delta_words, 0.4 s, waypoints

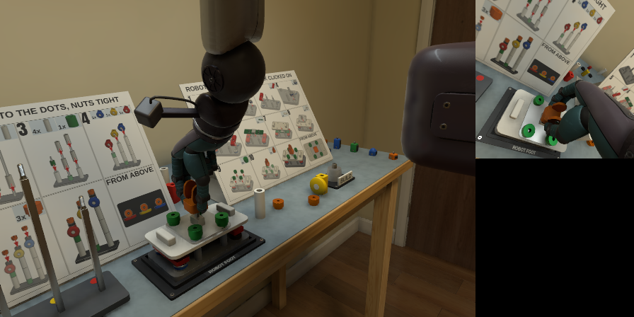R -83 228 481, 0 100 0, -57 0 82, 26, tips 15 26 124, 23 67 125, 7 68 125, -10 42 56, -22 41 51. Base. Camera 329, -2 31 95, 100 6 0

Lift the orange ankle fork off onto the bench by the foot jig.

R right 5 up 9 away 10 ccw 1 close 15t503529490i498485495m499487495r500500500l501500500 B500500500
